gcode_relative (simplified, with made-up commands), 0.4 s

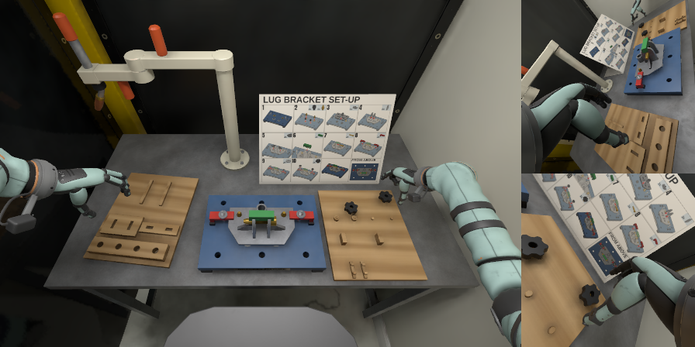R 511 -408 72, 0 0 -100, 96 27 0, 57, tips 14 -7 104, 12 88 104, 5 37 63. L 347 317 262, -1 -1 -100, -77 64 0, 60, tips 13 -3 104, 20 -75 105, 5 -76 105. Base. Head 0 50. Camera 82 0 690, 62 0 -78, 0 -100 0

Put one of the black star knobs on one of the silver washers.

T1 G91 G1 X-0.1 Y1.1 Z-2.5 A0.0 B0.0 C0.0 S56.9
T1 M100 (thumb) -2.1 4.7 0.9
T1 M100 (index) 0.6 -3.4 0.6
T2 G91 G1 X0.0 Y0.0 Z0.0 A0.0 B0.0 C0.0 S59.7
